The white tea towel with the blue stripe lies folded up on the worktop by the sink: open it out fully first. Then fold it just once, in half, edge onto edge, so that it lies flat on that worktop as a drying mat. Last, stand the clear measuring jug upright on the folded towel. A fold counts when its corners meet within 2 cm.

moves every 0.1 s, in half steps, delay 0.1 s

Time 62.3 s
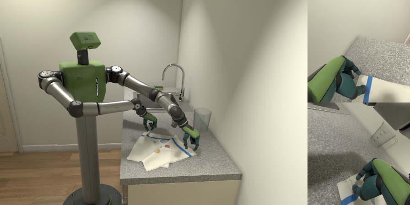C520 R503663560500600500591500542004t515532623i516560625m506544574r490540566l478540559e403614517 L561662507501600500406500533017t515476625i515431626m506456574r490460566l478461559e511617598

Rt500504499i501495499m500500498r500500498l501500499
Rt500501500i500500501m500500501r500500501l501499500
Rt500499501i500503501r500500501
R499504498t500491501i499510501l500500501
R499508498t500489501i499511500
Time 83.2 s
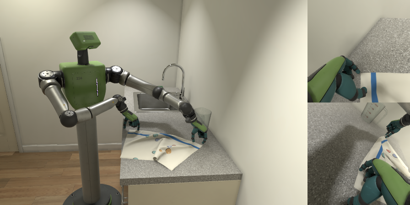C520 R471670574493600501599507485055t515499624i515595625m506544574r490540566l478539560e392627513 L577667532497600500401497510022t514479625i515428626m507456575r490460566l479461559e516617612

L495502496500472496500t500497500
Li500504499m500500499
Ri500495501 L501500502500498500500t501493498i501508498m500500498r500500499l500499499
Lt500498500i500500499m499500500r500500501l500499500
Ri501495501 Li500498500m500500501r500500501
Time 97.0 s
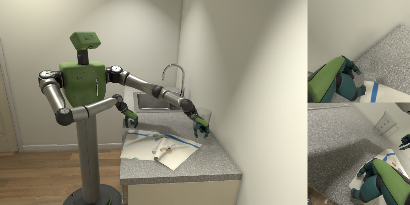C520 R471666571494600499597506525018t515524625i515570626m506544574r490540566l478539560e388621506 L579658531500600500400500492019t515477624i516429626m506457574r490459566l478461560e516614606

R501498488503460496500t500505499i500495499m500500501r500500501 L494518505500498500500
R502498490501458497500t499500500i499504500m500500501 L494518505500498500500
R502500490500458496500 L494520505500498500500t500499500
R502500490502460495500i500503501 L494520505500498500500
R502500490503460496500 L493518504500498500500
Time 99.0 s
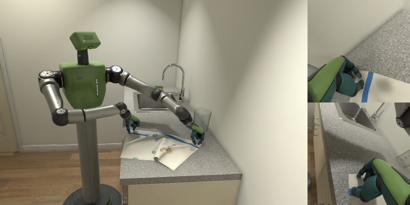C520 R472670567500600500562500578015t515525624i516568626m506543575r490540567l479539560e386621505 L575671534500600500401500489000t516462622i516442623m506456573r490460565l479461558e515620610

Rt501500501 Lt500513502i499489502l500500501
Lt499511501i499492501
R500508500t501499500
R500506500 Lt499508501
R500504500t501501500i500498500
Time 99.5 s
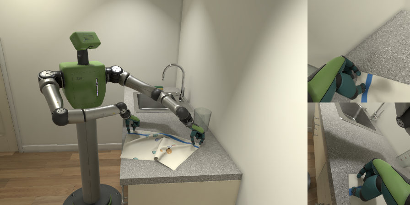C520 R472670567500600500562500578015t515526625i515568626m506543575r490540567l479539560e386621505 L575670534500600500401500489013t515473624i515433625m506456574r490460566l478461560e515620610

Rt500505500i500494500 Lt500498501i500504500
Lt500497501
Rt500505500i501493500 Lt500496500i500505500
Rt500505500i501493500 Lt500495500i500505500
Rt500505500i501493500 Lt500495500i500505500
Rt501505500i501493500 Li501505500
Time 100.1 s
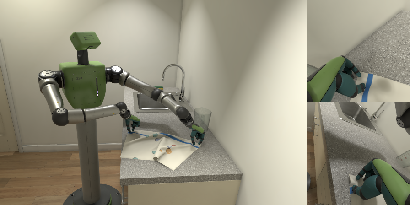C520 R472670567500600500562500578005t515532625i516559626m506543575r490540567l479539560e386621505 L575670534500600499401500489007t515469624i515439626m506457574r490460566l478461560e515620610

Rt501505500i501493500 Lt501495500i501505500
Rt500505500i501493499 Lt501495500i501505500
R499504498t500506500i501492498 Lt500495500i500505500
Rt500506499 Lt500494500i500505500
Rt500505500 Lt500494500i500506499
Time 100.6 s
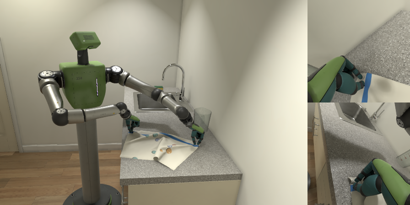C520 R472670567500600500562500578000t515537625i517552626m506543575r490540567l479539560e386621505 L575670534500600499401500489000t515463625i516446626m506457574r490460566l478461560e515620610

Rt500507498i501493498m500500499r500500499 Lt500494500i501506499
Rt501511496i502489496m500500497r500500497l500500498 Lt501493499i501505498
Rt502515494i503485494 Lt501493499
Rm500500497r500500497l501500497 Lt501495498
Rm500500497r500500497 Lt501491497i501507498m500500498r500500498l500500498
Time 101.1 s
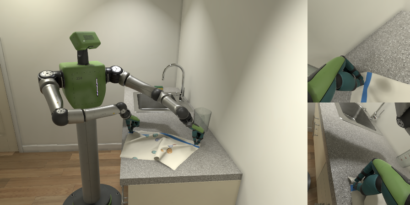C520 R472670567500600500562500578000t516538625i518552626m506543572r490540564l479539558e386621505 L575670534500600499401500489000t514459626i517449625m506457574r490460566l478461560e515620610

Rt500514495m500500497r500500497l501500498 Lt502487495i502512496m500500497r500500497l501500497
Rm500500497r500500497l500500498 Lt502487495m500500497
Rm500500497r500500497l500500498 Lt502487495i502512495m500500497r500500497l501499497
Rm500500497l500500498 Lt502486495i502512495m500500497r500500497
R500500500m500500497r500501497l500501498 L501496502m500500497r500500497l500500498
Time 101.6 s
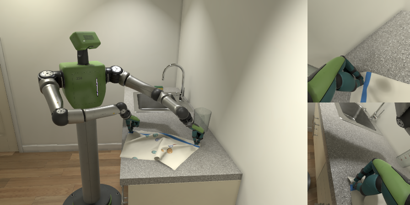C520 R472670567500600500562500578000t516538625i519551626m506544568r490540560l479539555e386621505 L575670534500600499401500489000t514459625i517450625m506456570r490460563l479461556e515620610

R500496500m500500497l500501498 L501484502m500500497r500500497l500500498
R500492500m500501498 L500470500m500500497l500500498
R498490501m500501498r499501499l500501499 L495464498m500500497r500499497l500499498
R500492500m500501499l500501499 L489460492m500500497l500499498e506480499
Rr500501499 L486458489m500499498
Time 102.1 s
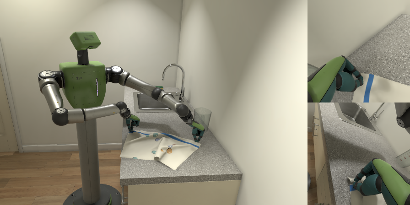C520 R472668567500600500562500578000t516538625i519551626m506545563r490541557l478541552e386620505 L575664534500600500401500489000t513459625i517449625m506456565r490459558l479460553e516617611

Rr500501499l500501499 L483456489m500499498r499499499l500499499
Rr500502499 L480456488l500499499
L486468491t502491497i501508497m500499498r500499498l500499498
L495486496t502495498i501504499m500500501r500499500l501500500
Li501504499m500501503r500500502l501501502
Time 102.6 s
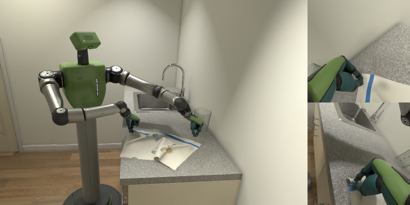C520 R472668567500600500562500578000t516538625i519551626m506545563r490543556l478542551e386620505 L571654531500600500401500489000t513459625i517449625m506455562r490458556l478458551e517614609

Li501504499m500501504r500500503l501501503
Lm500500503r500500503l500501503
Lm500500502r500500502
L500504500500512500500t501498499i500501500m500500502
L501508502500532500500t501507500i499491501m500501504r500501503l501501502
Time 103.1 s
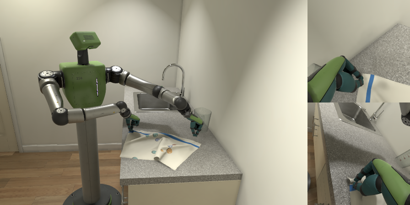C520 R472668567500600500562500578000t516538625i519551626m506545563r490543556l478542551e386620505 L571654531500600500401500490000t514459624i518449626m506456567r490458560l478459554e517614610

L505512504500546500500t501517500i498481501m500500506r500502504l501502503
L505512504500550500500t500518500i498482500m500500506l500501502
L504512503500552500500t500513500i499486499r500501503l500500502
L504512503500552500500i499493499l500500502
L504512503500550500500t500501500
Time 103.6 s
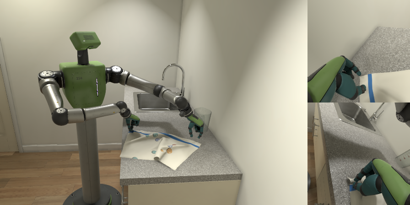C520 R472668567500600500562500578000t516538625i519551626m506545563r490543556l478542551e386620505 L572657531500600500406500533020t514478624i516430626m506456574r490460565l479461558e519615621

L504512503498550501500r500499501l500500502e505492531
L504512503498550501500t500499500
L505512504500550500500
L504514503500552500500
L504512503500550500500
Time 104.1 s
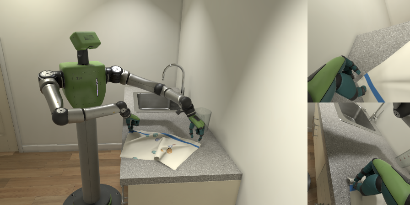C520 R472668567500600500562500578000t516538625i519551626m506545563r490543556l478542551e386620505 L572661532500600500431500572021t514478624i515428626m506456574r490460566l479461560e519615627

L505512504500550500500
L502512504500550500500
L502514504498552501500
L503514501500552500500
L504514503500550500500
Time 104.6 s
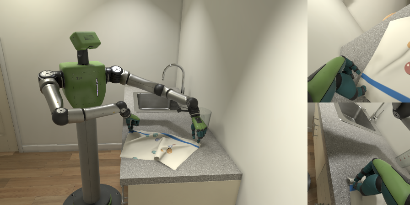C520 R472668567500600500562500578000t516538625i519551626m506545563r490543556l478542551e386620505 L573664533500600500472500596021t514478624i515428626m506456574r490460566l479461560e519616624

L504512503500550500500
L502508504500538500500
hold
L500500500502504499500
hold
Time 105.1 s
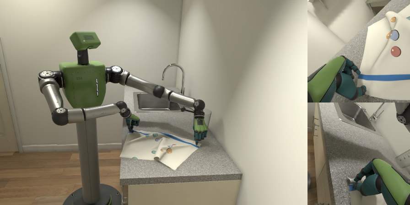C520 R472668567500600500562500578000t516538625i519551626m506545563r490543556l478542551e386620505 L574666533500600499502501600021t514478624i515428626m506456574r490460566l479461560e518616616

hold
L502506499
L505514497
L504522495
L501522497
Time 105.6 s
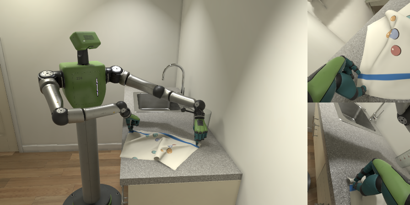C520 R472668567500600500562500578000t516538625i519551626m506545563r490543556l478542551e386620505 L574668533500600500502500600021t514478624i515428626m506456574r490460566l479461560e517616613

L501516502
L501508502
Li500501500
hold
Li500501499
L501506502i500502499
L501502502
Lt501495500i500504500
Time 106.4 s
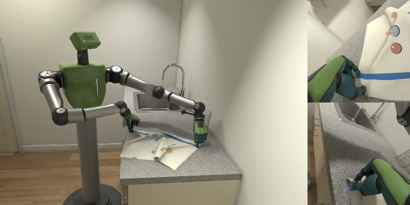C520 R472668567500600500562500578000t516538625i519551626m506545563r490543556l478542551e386620505 L575670533500600500502500600020t515477624i515429625m506456574r490460566l479461560e517617613

hold
Lt500495500
Lt500496500i500504500
Lt500496500
Lt500496500i500504500
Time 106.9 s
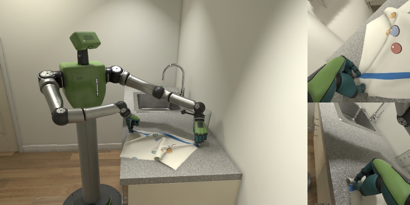C520 R472668567500600500562500578000t516538625i519551626m506545563r490543556l478542551e386620505 L575670533500600500502500600012t515471624i515433625m506456574r490460566l479461560e517617613

Lt500496500i500504500
Lt500496500i500504500
Lt500496500i500504500
Lt500496500i500504500
Lt500495500i501505500
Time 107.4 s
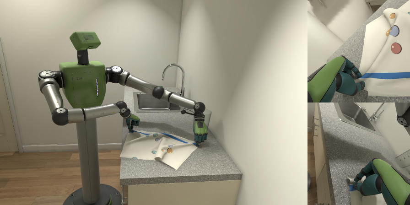C520 R472668567500600500562500578000t516538625i519551626m506545563r490543556l478542551e386620505 L575670533500600500502500600003t515465625i516439625m506456574r490460566l479461560e517617613

Lt500495500i501505500
Lt500495500i501505500
Lt499495500i500505500
Lt499494500i500505500
Lt500494499i501506499
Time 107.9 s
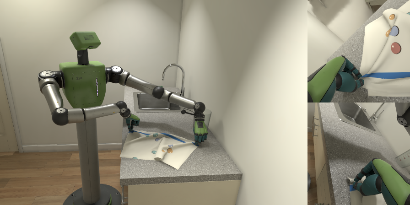C520 R472668567500600500562500578000t516538625i519551626m506545563r490543556l478542551e386620505 L575670533500600500502500600000t515460625i516445626m506456574r490460566l479461560e517617613

Lt500493499i501507499
Lt500495498i500505499
Lt500490497i501509497m500500499r500500499l500500499
Lt501485495i502514495m500500497r500500497l501500497
Lt502483494i503515494
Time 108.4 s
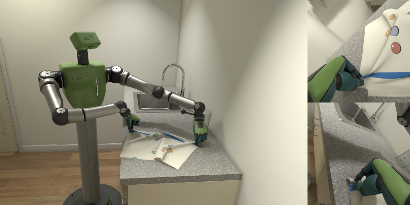C520 R472668567500600500562500578000t516538625i519551626m506545563r490543556l478542551e386620505 L575670533500600500502500600000t515460626i516446626m506456573r490460565l479461559e517617613

Lm500500497r500500497l501499497
Lm500500497r500500497l501500497
Lm500500497
L499496498m500500497r500500497l500500498
L499484498m500500497l500500498
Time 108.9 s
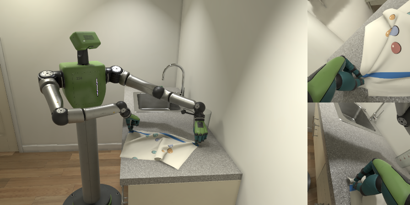C520 R472668567500600500562500578000t516538625i519551626m506545563r490543556l478542551e386620505 L575670533500600500502500600000t516459625i517445626m506456569r491460561l480461555e517617613

L499472498m500500497r500500497l500500498
L496466497m500500497l500499498
L493464495m500500497r499499498
L488462490m500499498
L486462489m500499498l500499499
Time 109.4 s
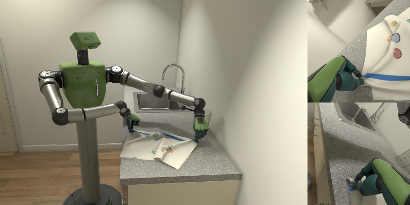C520 R472668567500600500562500578000t516538625i519551626m506545563r490543556l478542551e386620505 L573661532500600500502500600000t516459625i517445626m506456564r490459557l479459552e518614615

L485462488r500499499e506482508
L489470492l500499499
Lr500498499
hold
hold
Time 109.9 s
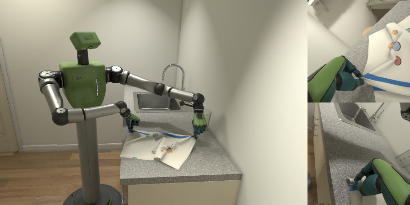C520 R472668567500600500562500578000t516538625i519551626m506545563r490543556l478542551e386620505 L571655530500600500502500600000t516459625i517445626m506455562r490457556l478458551e519611616

hold
L497498495
L490484472
L481472449
L475472439
L474482441500498500500
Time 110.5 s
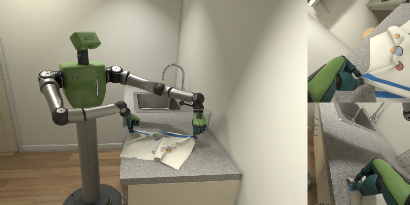C520 R472668567500600500562500578000t516538625i519551626m506545563r490543556l478542551e386620505 L569652524500600500502500600000t516459625i517445626m506455562r490457556l478458551e518610612

L475498443500492500500
L472514445500488500500
L471526448499486498500
L471532448499486498500
L469534449500486500500
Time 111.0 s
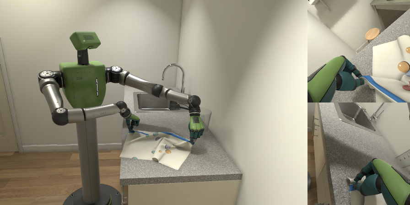C520 R472668567500600500562500578000t516538625i519551626m506545563r490543556l478542551e386620505 L560654508500600500493500600000t516459625i517445626m506455562r490457556l478458551e514611600

L470534450500484500500
L470534450500484500500
L473530451500486500500
L483520468499492498500
L494506489
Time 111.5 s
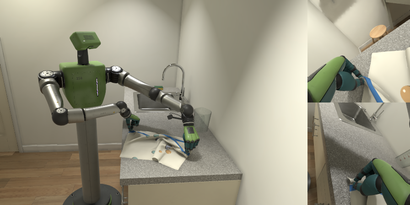C520 R472668567500600500562500578000t516538625i519551626m506545563r490543556l478542551e386620505 L553662495500600500481500598000t516459625i517445626m506455562r490457556l478458551e510614593

hold
hold
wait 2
Lt501488496i501512496m500500501r500500501l500500501
Lt500501499i499500499m500501505r500500503l501502503
Lt500515499i498488499m500501509r500502508l501503505
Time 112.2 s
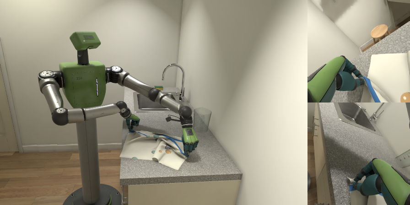C520 R472668567500600500562500578000t516538625i519551626m506545563r490543556l478542551e386620505 L552663494500600500480500598000t516459625i517445626m506455563r490457556l478458551e510614592

Lt500518499i498484499m500499508r500502505l500501504
Lt499517499i498484499m500500504r500501503l500501503
Lt499508500i499492500m500500502r500500502
Li500498500l500500502
Lm500500502r500500502l500500502
